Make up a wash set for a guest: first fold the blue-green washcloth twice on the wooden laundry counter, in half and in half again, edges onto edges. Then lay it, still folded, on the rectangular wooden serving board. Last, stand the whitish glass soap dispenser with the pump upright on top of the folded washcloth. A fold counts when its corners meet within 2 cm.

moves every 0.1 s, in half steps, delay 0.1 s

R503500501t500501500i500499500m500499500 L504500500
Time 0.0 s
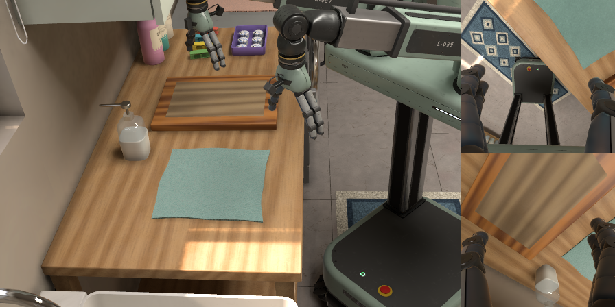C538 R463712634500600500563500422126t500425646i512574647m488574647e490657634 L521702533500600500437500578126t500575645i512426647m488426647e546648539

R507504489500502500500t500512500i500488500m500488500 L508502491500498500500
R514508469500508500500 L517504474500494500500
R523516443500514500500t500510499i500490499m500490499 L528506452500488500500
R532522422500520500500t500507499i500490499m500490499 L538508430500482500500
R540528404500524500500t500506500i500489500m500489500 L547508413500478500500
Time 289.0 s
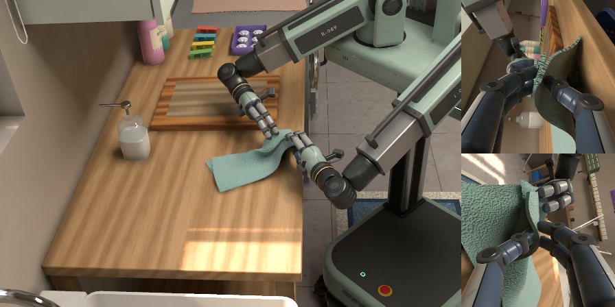C538 R508742572544527414488407465000t500489647i512506648m488505648e506715626 L522742562462505592507600497006t500514647i512493648m488489648e566727517

Lt500488495i500510495m500508496
Lt500487495m500509496
Li500510496
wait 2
Li500497500m500507497
hold
Li500497500
Li500497499
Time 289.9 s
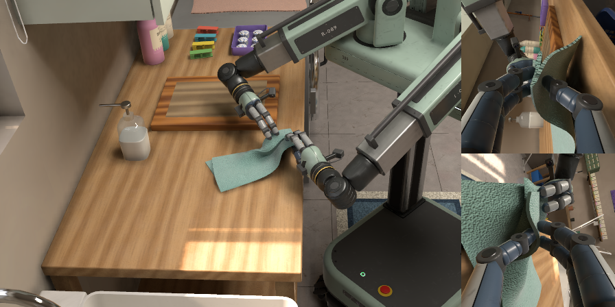C538 R508742571544527414488407465000t500490647i512506648m488505648e506715626 L522742562462505592507600497006t500512646i512488649m488490647e566727517

Li500497499
Li500497499
Li500497499
Li500497499
Li500497499
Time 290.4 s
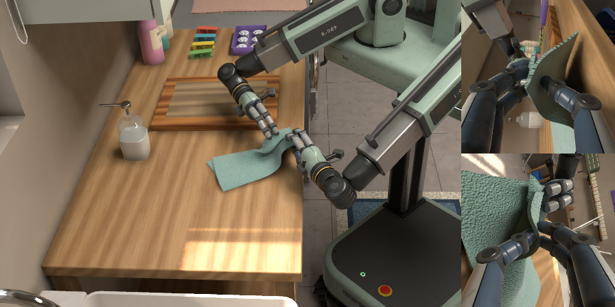C538 R508742572544527414488407465000t500490647i512506647m488505648e506715626 L522742562462505592507600497008t500510646i512481648m488490647e566727517

Li500497499
Li500497499
Li500497499
Li500497499
Li500496499
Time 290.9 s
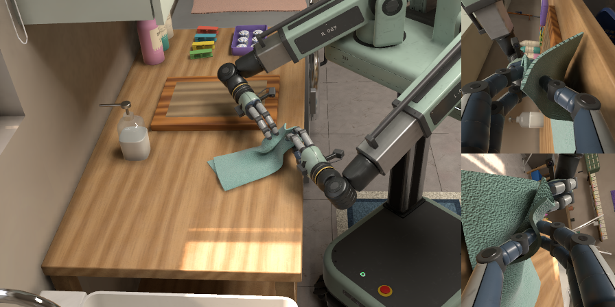C538 R508742572544527414488407465000t500490647i512505647m488506648e506715626 L522742562462505592507600497010t500509645i512476647m488490647e566727517

Li500495500
R504498500497500499500 Li500495500
R504492500495498499500 Li500496500m500507497
R503486498490498499500
R503482498489498497500
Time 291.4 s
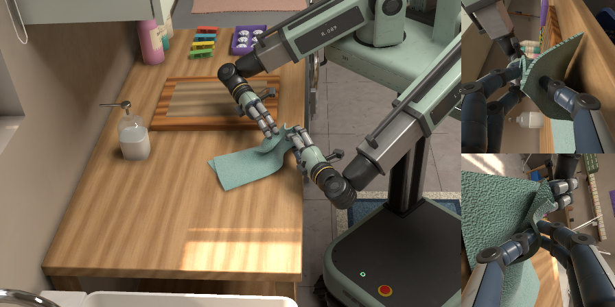C538 R509741572544525414488407467000t500490647i512505647m488506648e506715626 L522742562462505592507600497012t500509645i512470646m488489647e566727517

R504480500487498498500
R505480501487500498500 Lm500507497
R504480502487500498500
R502480503487500498500
R501480506489498497500
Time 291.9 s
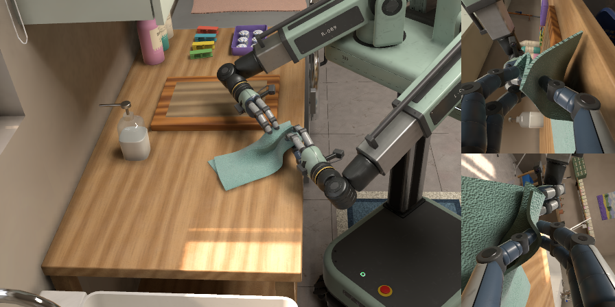C538 R509736572545517412487404475000t500490647i512505647m488506648e506716627 L522742562462505592507600497012t500509645i512469646m488489647e566727517

R499478507489498497500 Lm500507497
R499482507490500499500
R502488503
hold
hold
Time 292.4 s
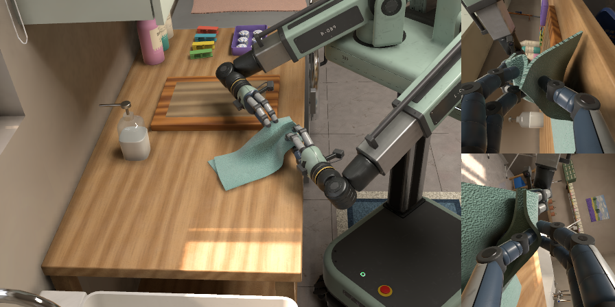C538 R508732573546510412485403481000t500490647i512505647m488506648e505715628 L522742562462505592507600497012t500508645i512469646m488489647e566727517

hold
Lt500502501i500504501m500501500
hold
Li500505500
Li500506500m500501500
Li500506500
